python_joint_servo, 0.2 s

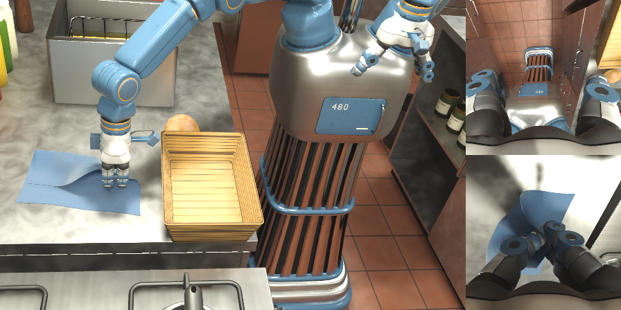R joints 42 60 -14 46 3 54 -52, 470 -631 66, 11 -2 -99, 99 5 11, 0, tips 0 -8 116, 15 9 120, -16 9 120. L joints -49 39 -18 84 -6 69 126, 441 -78 338, 0 0 -100, 0 -100 0, 115, tips 0 72 116, 15 -71 117, -15 -71 117. Torso joints 319. Camera 1312 -578 825, -76 17 -63, 12 98 12
right.servo_j([0.729, 1.050, -0.248, 0.806, 0.059, 0.945, -0.914])
right.gripper.move(0.000)
right.move_thumb(0.000, -0.008, 0.116)
right.move_index(0.015, 0.009, 0.120)
right.move_middle(-0.016, 0.009, 0.120)
left.servo_j([-0.850, 0.688, -0.317, 1.471, -0.098, 1.205, 2.196])
left.gripper.move(0.115)
left.move_thumb(0.000, 0.072, 0.116)
left.move_index(0.015, -0.071, 0.117)
left.move_middle(-0.015, -0.071, 0.117)
torso.move(0.319)

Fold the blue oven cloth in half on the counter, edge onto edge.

right.servo_j([0.708, 1.081, -0.244, 0.792, 0.043, 0.939, -0.936])
right.move_thumb(0.000, -0.004, 0.114)
right.move_index(0.015, 0.006, 0.119)
right.move_middle(-0.015, 0.006, 0.119)
left.servo_j([-0.850, 0.689, -0.317, 1.470, -0.097, 1.206, 2.196])
